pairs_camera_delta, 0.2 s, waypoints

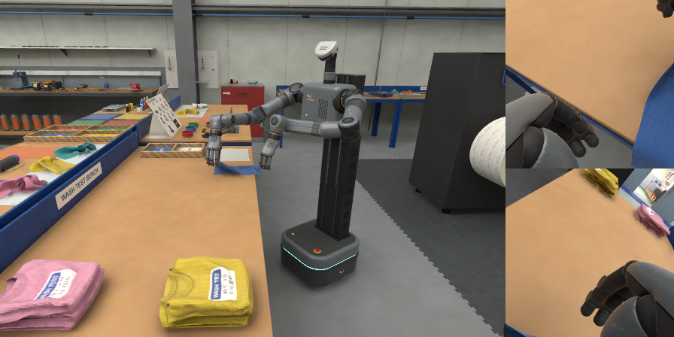R -188 -33 1613, -2 94 33, -14 32 -94, 38, tips 17 19 123, 26 74 125, 6 74 124, -15 74 121. L 66 -28 1617, -3 76 65, 42 -58 70, 39, tips 16 -19 123, 26 -75 125, 6 -75 124, -15 -75 121. Base. Camera 606, 1 -94 -35

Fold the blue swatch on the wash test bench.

R: position x=+0 y=-5 z=-2 rotation rx=-0.9 ry=+0.5 rz=-0.1 grip=+1 thumb thumb_x=+0 thumb_y=-1 thumb_z=+0 index index_x=+0 index_y=+0 index_z=+0 middle middle_x=+0 middle_y=+0 middle_z=+0 ring ring_x=+0 ring_y=+0 ring_z=+0 | L: position x=+3 y=-6 z=-4 rotation rx=+0.0 ry=+0.1 rz=-0.1 grip=+1 thumb thumb_x=+0 thumb_y=+1 thumb_z=+0 index index_x=+0 index_y=+0 index_z=+0 middle middle_x=+0 middle_y=+0 middle_z=+0 ring ring_x=+0 ring_y=+0 ring_z=+0 | base forward=+0 left=+0 turn_left=+0.0
